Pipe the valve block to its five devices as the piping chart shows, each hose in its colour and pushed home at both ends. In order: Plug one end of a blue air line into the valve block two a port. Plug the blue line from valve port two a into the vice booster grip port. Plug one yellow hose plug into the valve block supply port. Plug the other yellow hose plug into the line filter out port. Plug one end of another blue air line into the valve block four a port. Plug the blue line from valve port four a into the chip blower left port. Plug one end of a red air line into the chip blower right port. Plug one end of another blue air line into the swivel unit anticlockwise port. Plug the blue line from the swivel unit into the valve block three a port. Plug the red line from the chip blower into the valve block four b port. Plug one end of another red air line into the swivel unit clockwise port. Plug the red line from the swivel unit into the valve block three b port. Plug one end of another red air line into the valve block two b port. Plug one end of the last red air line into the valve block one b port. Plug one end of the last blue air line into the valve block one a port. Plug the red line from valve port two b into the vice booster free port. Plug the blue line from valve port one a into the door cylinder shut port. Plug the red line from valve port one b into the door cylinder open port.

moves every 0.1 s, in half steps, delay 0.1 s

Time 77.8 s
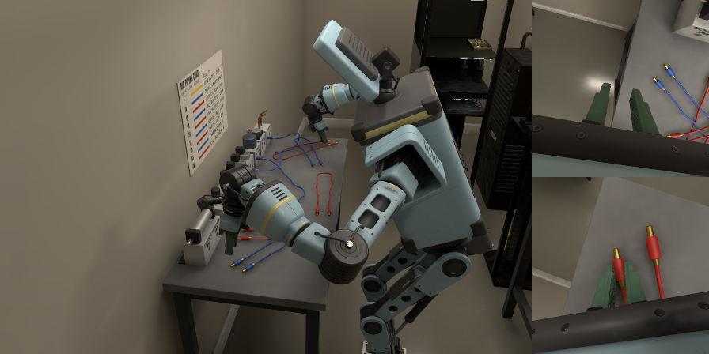C529 R569730752535593512533499406014e614649716 L471685487483598504521500598028e539659444

R500462500500482500500
R500446500500474498500
R498434500500466498500
R496428501502460500500
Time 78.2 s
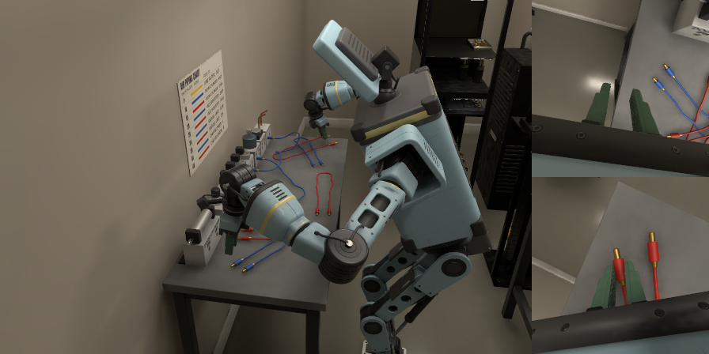C529 R568723752533593516545500411014e619647716 L471685488483598504521500598028e539659444

R484436502502454500500
R470450503501448498500
R452470505501440498500
R440482506501434498500
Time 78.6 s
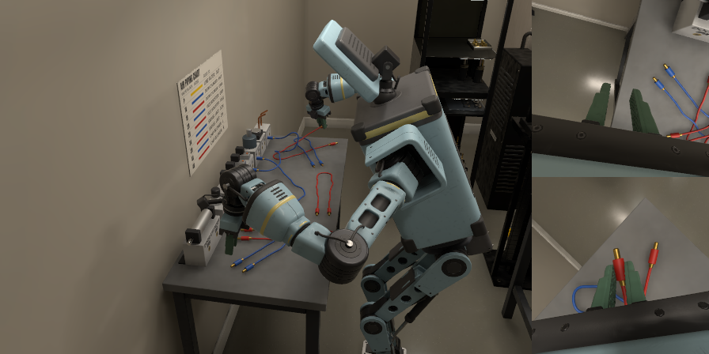C529 R565709753526593527573500431014e624645716 L471685487482598504521500598028e539659444

R432490506502430500500
R427494505502428500500
R426496507502428500500
R426496507502428500500e480492503
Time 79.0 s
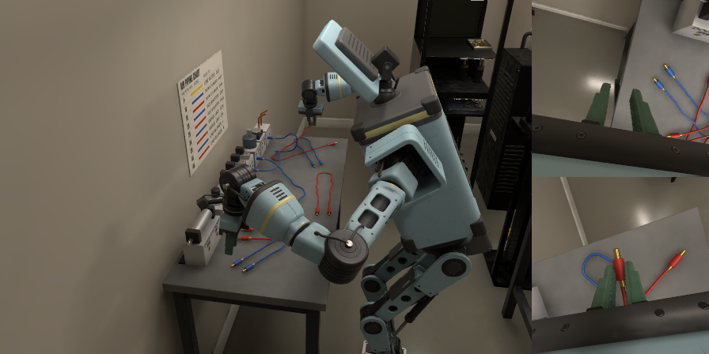C529 R551706754510592538597500476014e620645716 L471685488483598504521500598028e539659444

R428494507502428501500
R427492505500428502500
R427496505500428500500
R428494507502428501500
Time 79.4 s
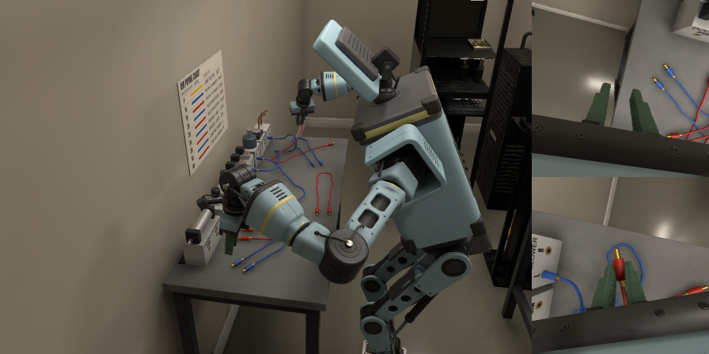C529 R535705756489592538596500529014e616644717 L471685488483598504521500598028e539659444

R432498506502430501500
R435504505502432501500
R446514505502438501500
R458528504500446502500
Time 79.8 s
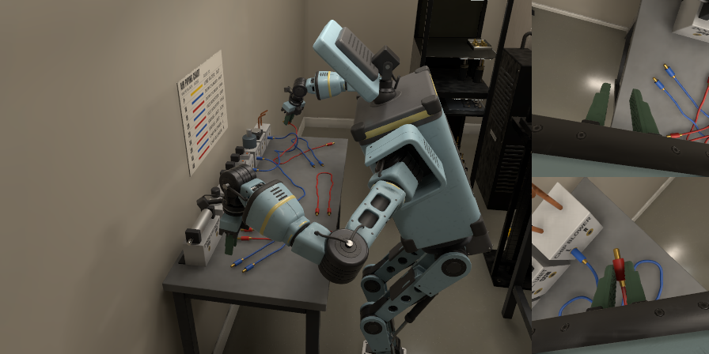C529 R520705757470591528569500573014e609645716 L471685488483598504521500598028e539659444

R470544505500454500500
R479552505502458500500
R484550502502464501500
R488544501500470502500
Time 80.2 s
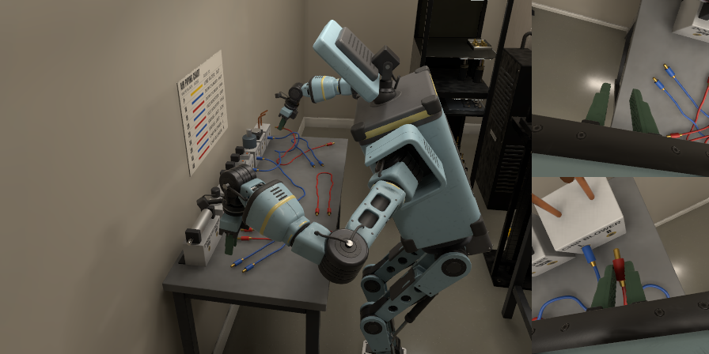C529 R513714758462591516538500592014e601648715 L471685488483598504521500598028e539659444

R492532502500480500500e478508493
R494522501500488500500
R496508501500494500500
hold
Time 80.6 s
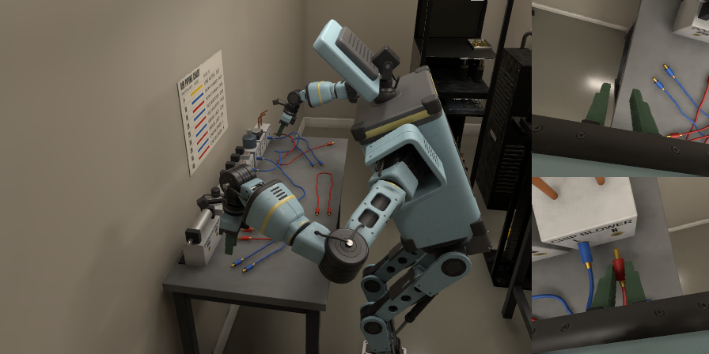C529 R510721758459591509523500597014e597651714 L471685488482598504521500598028e539659444

hold
R495498505
R490500511500498502500
R488500511
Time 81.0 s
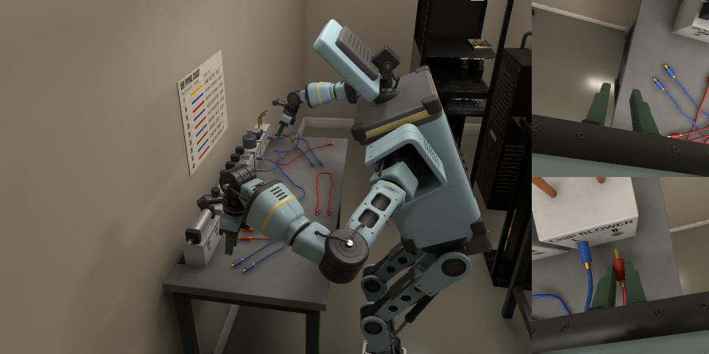C529 R510721759459591509522500598014e596652713 L471685488483598504521500598028e539659444

R490500509502500501500
R489500505
R488502503
R486500503
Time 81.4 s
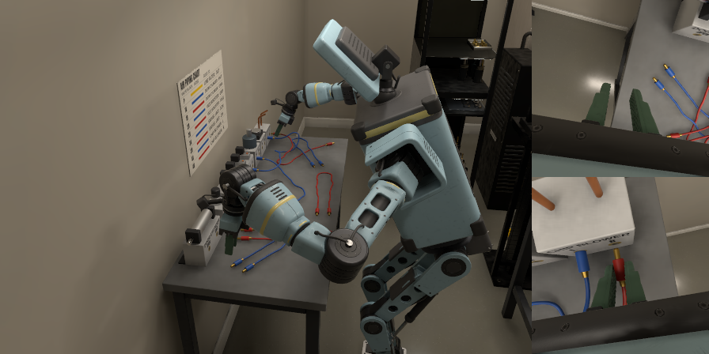C529 R508721761458590509521500598014e592653712 L471685488483598504521500598028e539659444

R484500504500500502500
R478500503
R473496506501500504500
R469498507501500506500
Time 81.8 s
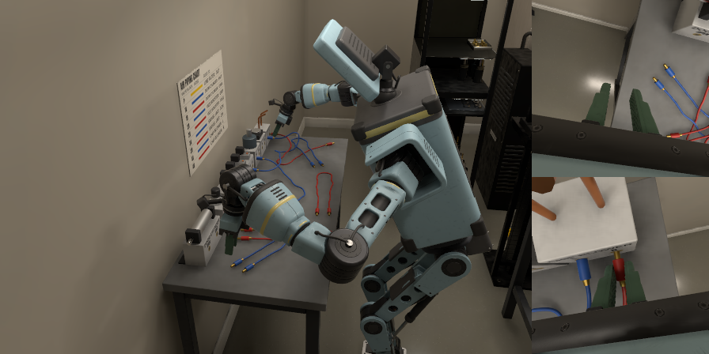C529 R505722761458590509521500598014e588654711 L471685488482598504521500598028e539659444

R467498508502500508500
R469498507
hold
hold
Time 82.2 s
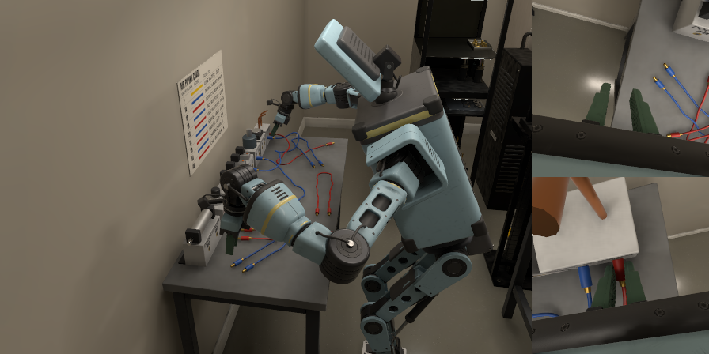C529 R503722762458590508520501598014e583655708 L472685487482598504521500598028e539659444

R486496503503502505500
R494496501503502503500
R498496500500500502500
R502496500500500500500
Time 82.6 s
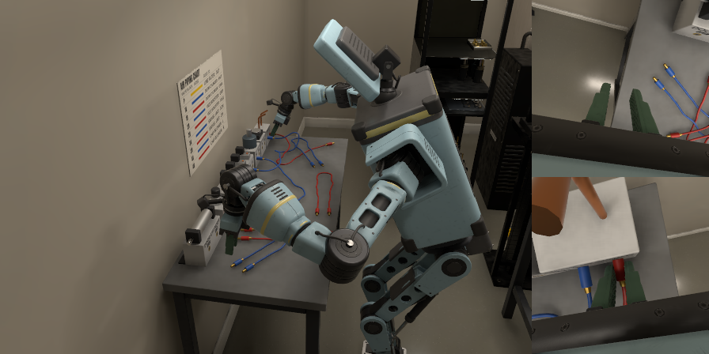C529 R503722762458590509521500598014e585655710 L471685487482598504521500598028e539659444

hold
hold
hold
R502498500500500500515
hold
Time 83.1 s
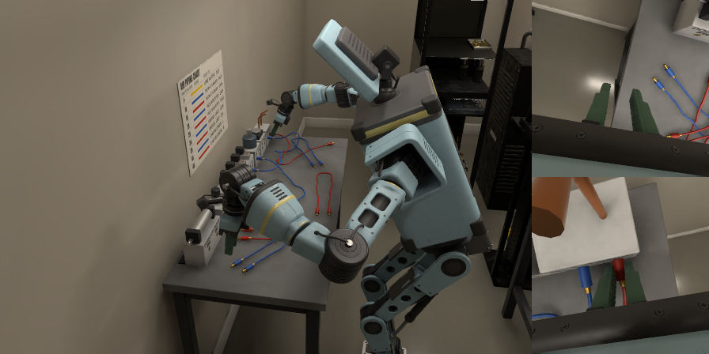C529 R503722762458590509521500598014e585655710 L471685488483598504521500598028e539659444

R502498500
hold
hold
hold
R502494500500496502500
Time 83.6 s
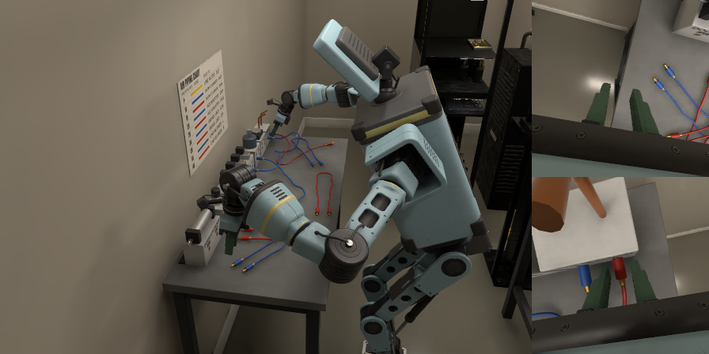C529 R503722762458590509521500598029e586654710 L471685488483598504521500598028e539659444

R504488499500488502500
R509476496500476500500
R516464490500462498500
R526456478500448500500
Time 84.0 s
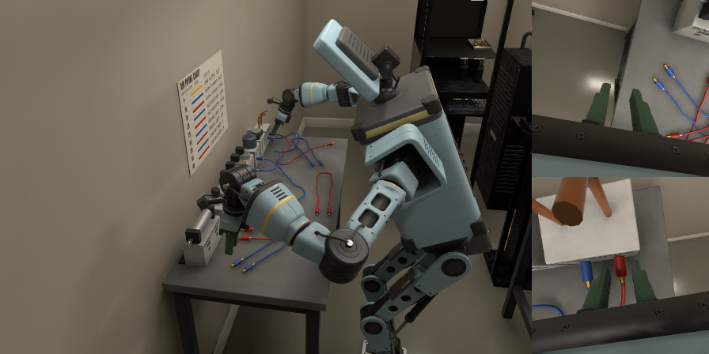C529 R504719761457590505512500599029e587654710 L471685488483598504521500598028e539659444

R535462459500440500500
R545474438500440498500
R552488416500440498500e576482519
R557498402500442500500e580484518
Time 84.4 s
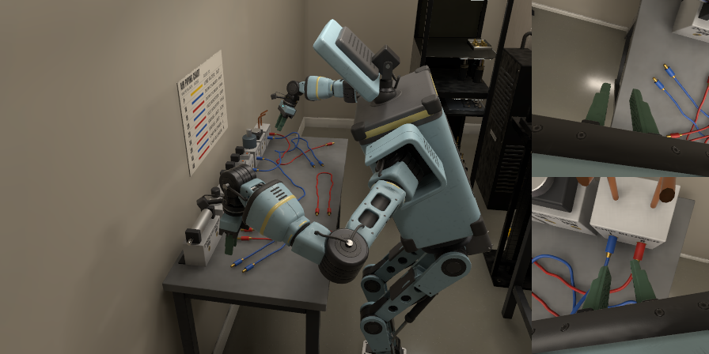C529 R511711753459590488471499596029e596651714 L471685488483598504521500598028e539659444

R559504394498444499500e575488511
R561506393498444499500
R561506393498442499500
R561504393500442498500
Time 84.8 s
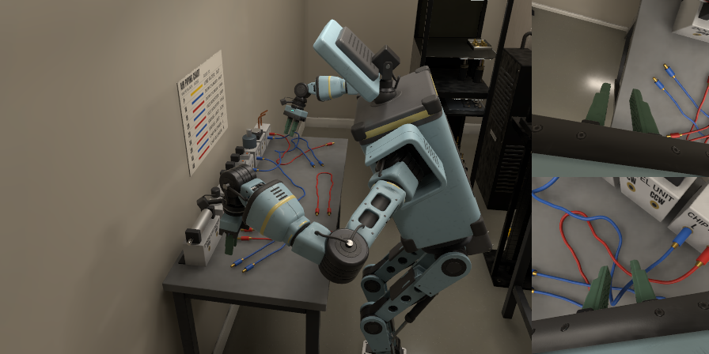C529 R524711731468590472434499575029e612648716 L471685487483598504521500598028e539659444

R561506391500444498500
R559506394500444498500
R558508398498442499500
R553512410498440499500
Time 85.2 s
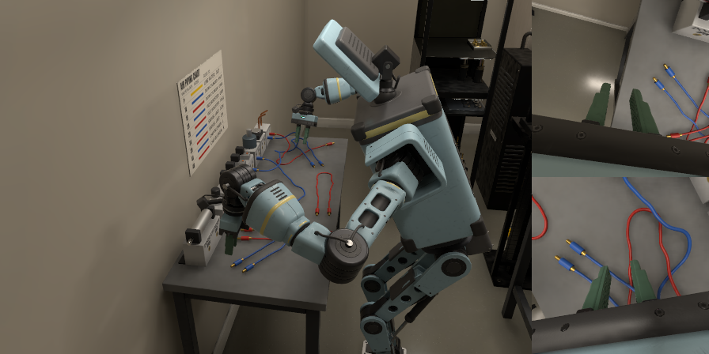C529 R537712708482591462409500541029e621646716 L471685487483598504521500598028e539659444

R542518426500438498500
R529524450500440498500
R516526472500444498500
R505524488500456500500
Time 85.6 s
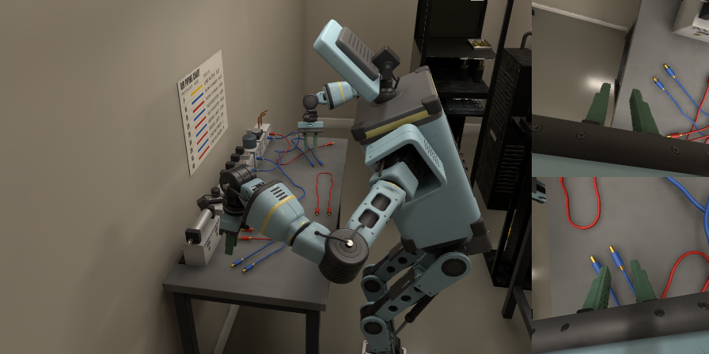C529 R546715693501591458400500497029e621647716 L471685487483598504521500598028e539659444

R501518498500468500500
R502512500500482500500
hold
hold
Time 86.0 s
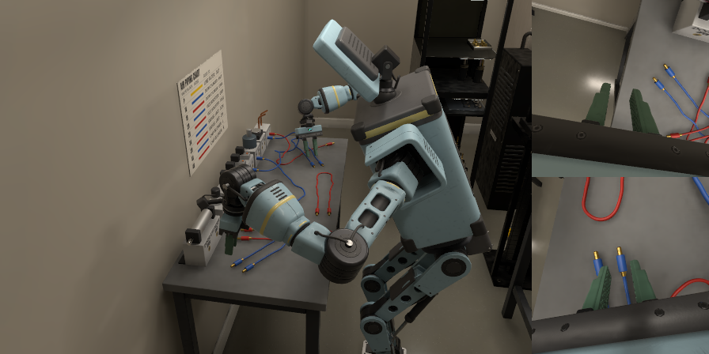C529 R547719691512590459404500472029e615650716 L471685488483598504521500598028e539659444

hold
R500510498502502500500
R501524496504504499500e498496500
R503538493504506501500
